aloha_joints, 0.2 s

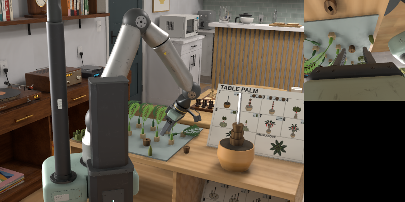R joints 65 19 -17 128 34 59 27, 178 -300 104, 35 35 -87, -72 70 0, 49. Torso joints 515. Base. Camera -1272 202 686, 92 -28 -28, -28 -96 2
[1.143, 0.325, -0.301, 2.240, 0.588, 1.026, 0.473, 0.45, 0.515, 0.000, 0.000, 0.000]

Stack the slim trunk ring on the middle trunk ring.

[1.066, 0.327, -0.246, 2.302, 0.670, 0.931, 0.512, 0.45, 0.515, 0.000, 0.000, 0.000]
